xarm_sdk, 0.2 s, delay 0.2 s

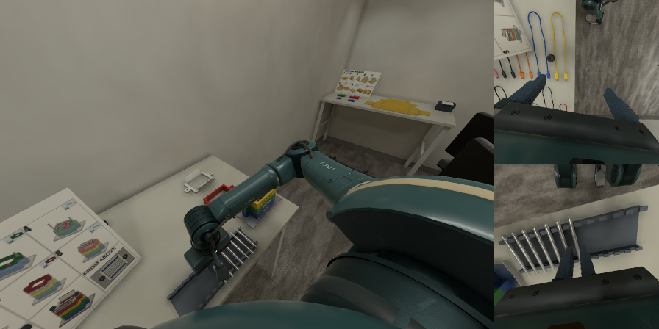R 326 -93 53, 0 0 -100, -20 98 0, 13. L 131 459 227, 0 0 -100, -100 0 0, 110. Base. Head -36 37. Camera 100 -51 581, 64 -47 -61, -59 -81 0
right.set_servo_cartesian([325.8, -93.5, 53.3, -179.8, -0.2, -168.6])
right.set_gripper_position(104)
left.set_servo_cartesian([131.4, 459.0, 227.2, -179.9, 0.0, -90.3])
left.set_gripper_position(850)
base.move(0.0, 0.0, 0.0)
head.move(-36.0, 37.3)

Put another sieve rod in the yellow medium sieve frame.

right.set_servo_cartesian([324.8, -91.5, 40.5, -179.9, -0.2, -168.2])
base.move(0.1, 0.0, 0.0)
